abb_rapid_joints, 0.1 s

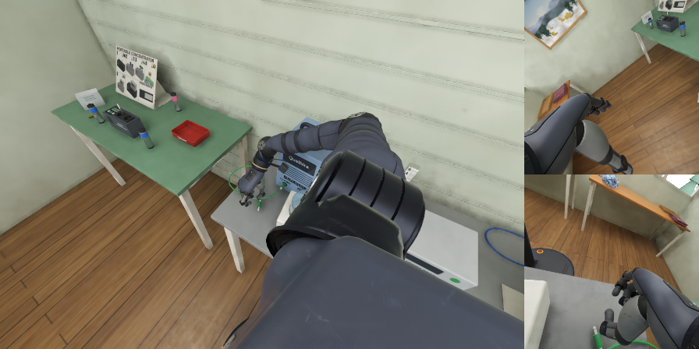R joints 10 71 -43 79 120 -59 -88, 350 -422 103, -18 7 -98, 35 94 0, 13, tips 18 27 106, 17 67 107, 6 44 74, -10 40 66, -22 39 59. L joints 72 52 -36 134 70 -114 62, 430 218 523, 0 0 -100, -100 0 0, 96, tips 15 12 123, 21 -106 124, 4 -106 125, -13 -107 122, -28 -104 102. Torso joints 882. Base. Head -58 50. Camera 91 -65 789, 34 -55 -77, -85 -53 0
T_ROB_R: MoveAbsJ [10.1,70.9,-42.6,79.4,119.9,-59.1,-87.8], vmax, fine, tool0;
T_ROB_R: g_MoveTo 13.2;
T_ROB_R: Set_thumb [17.6,27.2,106.4];
T_ROB_R: Set_index [17.5,67.4,107.4];
T_ROB_R: Set_middle [6.4,43.5,73.9];
T_ROB_R: Set_ring [-10.3,40.0,66.0];
T_ROB_R: Set_little [-21.6,38.9,59.5];
T_ROB_L: MoveAbsJ [71.7,51.8,-36.2,133.6,70.0,-114.0,62.1], vmax, fine, tool0;
T_ROB_L: g_MoveTo 96.0;
T_ROB_L: Set_thumb [15.1,12.0,123.1];
T_ROB_L: Set_index [21.1,-105.7,124.2];
T_ROB_L: Set_middle [4.0,-106.2,125.3];
T_ROB_L: Set_ring [-12.5,-106.9,121.6];
T_ROB_L: Set_little [-28.1,-104.4,102.2];
Set_torso [882.3];
Set_base [0.0,0.0,0.0];
Set_head [-57.9,49.9];

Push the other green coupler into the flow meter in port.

T_ROB_R: MoveAbsJ [5.2,72.7,-40.9,81.2,124.3,-51.1,-84.6], vmax, fine, tool0;
T_ROB_R: Set_thumb [17.7,27.1,106.5];
T_ROB_R: Set_index [17.5,66.9,107.3];
T_ROB_R: Set_middle [6.5,43.5,74.1];
T_ROB_R: Set_ring [-10.3,39.9,66.0];
T_ROB_R: Set_little [-21.4,38.9,59.5];
Set_head [-57.8,49.9];
